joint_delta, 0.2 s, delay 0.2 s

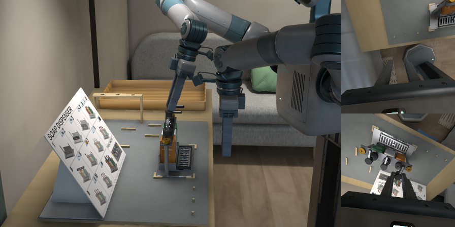R joints 119 34 -102 130 -86 81 100, 504 -125 1087, 29 -3 -96, 10 99 0, 24. L joints 133 42 -123 131 -67 69 -124, 439 200 1068, 0 -1 -100, -35 -94 1, 40. Torso joints 702. Base. Camera 932 1351 1661, -26 -89 -37, -96 28 -1

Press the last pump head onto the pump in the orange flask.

R472498485500460490507476 L500500500501500500501500 B500500500
